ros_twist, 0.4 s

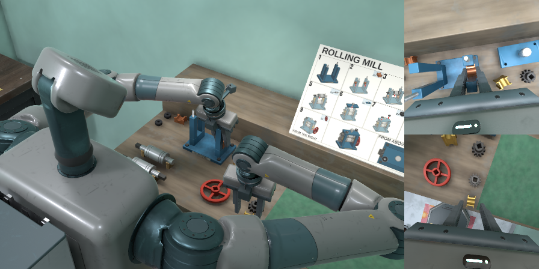R 449 -176 79, 17 3 -98, 16 -99 0, 51. L 687 52 62, 33 0 -95, 0 -100 0, 27. Base. Camera -285 -491 1008, 65 42 -64, 55 -84 1

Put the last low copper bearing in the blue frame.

right_twist: {linear: {x: 0.000, y: 0.000, z: 0.000}, angular: {x: 0.00, y: 0.00, z: 0.00}}
right_gripper: {position: 0.051}
left_twist: {linear: {x: 0.001, y: 0.001, z: 0.008}, angular: {x: 0.00, y: 0.00, z: 0.00}}
left_gripper: {position: 0.043}
cmd_vel: {linear: {x: 0.000, y: 0.000}, angular: {z: 0.000}}
